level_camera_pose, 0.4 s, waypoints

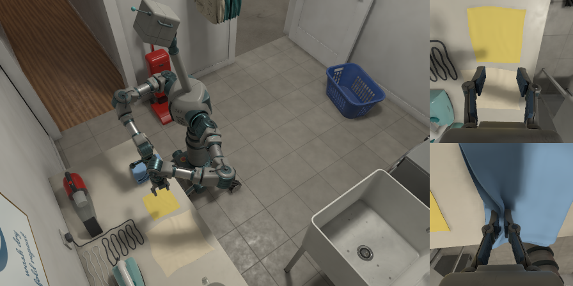R -362 1522 941, 0 100 0, -47 0 88, 7. L -268 1385 742, -1 100 0, 87 1 49, 55. Base. Camera 2310, 0 80 60, 100 0 0
R410880485500600500453500588007 L433846435499600500587501549055 B500500500

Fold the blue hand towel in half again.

R408875488501600501451500587006
